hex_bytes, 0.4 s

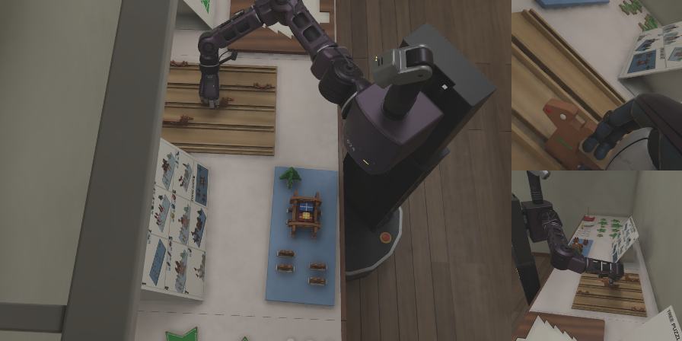R -126 1440 816, 0 100 0, -2 0 -100, 12, tips 13 28 103, 20 52 105, 5 54 104, -8 34 55, -18 33 50. Base. Camera 1485, 0 93 37, 100 0 0

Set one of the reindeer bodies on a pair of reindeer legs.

7F67FD84B800800800C2D7F678982280083C80C8008178178008048167F6801818800800800
